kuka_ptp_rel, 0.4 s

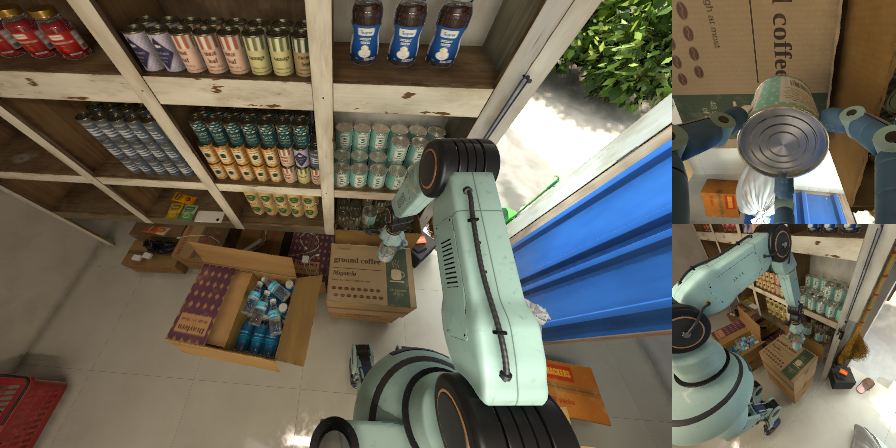R joints -3 61 97 -12 16 47, 465 12 219, 0 -5 -100, 84 -54 2, 67, tips 0 -41 146, 34 21 146, -37 22 146. Torso joints 288. Base. Camera 40 213 1079, 52 2 -85, 4 -100 0

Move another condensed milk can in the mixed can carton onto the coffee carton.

PTP_REL {A1 -0.50, A2 0.78, A3 -0.33, A4 -0.05, A5 -0.12, A6 6.12}
GRIP(52.0)
